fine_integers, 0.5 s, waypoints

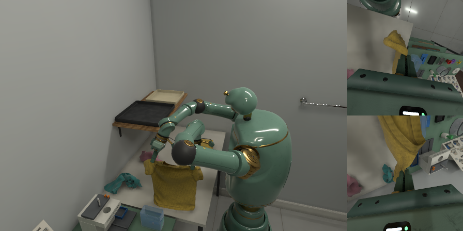R 540 175 284, 31 34 -89, -6 94 34, 3. L 317 175 287, 1 21 -98, -1 98 21, 3. Base. Camera 116 1042 1010, 29 -85 -43, -95 -31 -3
53993,17478,28396,-5,27805,5046,253,31712,17466,28655,-102,31160,3332,320,0,0,0

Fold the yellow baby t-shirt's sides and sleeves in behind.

54273,13364,26396,-12,27749,5045,398,31992,13353,26655,-93,30865,3293,0,3,18,-2
